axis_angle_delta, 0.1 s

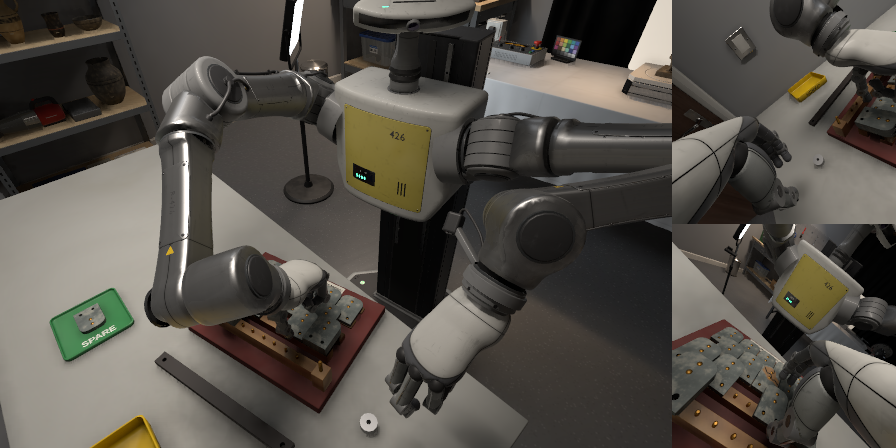R 513 100 70, -6 -1 -100, -99 -12 6, 61, tips 12 12 134, 25 89 135, 7 89 135, -11 44 71. L 527 330 127, 0 0 -100, -97 23 0, 35, tips 14 -25 134, 25 -76 135, 7 -77 135, -11 -43 71. Base. Camera 772 408 589, -58 -50 -64, -63 78 -4

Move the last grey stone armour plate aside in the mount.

right position: 0.2 0.0 -0.7; gripper: 6.1; thumb: 0.0 0.1 0.0; index: 0.0 0.0 0.0; middle: 0.0 0.1 0.0; ring: 0.0 0.0 0.0
left position: 0.0 0.0 0.0; gripper: 3.6; thumb: 0.0 0.0 -0.1; index: 0.0 0.0 0.0; middle: 0.0 0.0 -0.1; ring: 0.0 0.0 0.0
base: 0.0 0.0 0.0
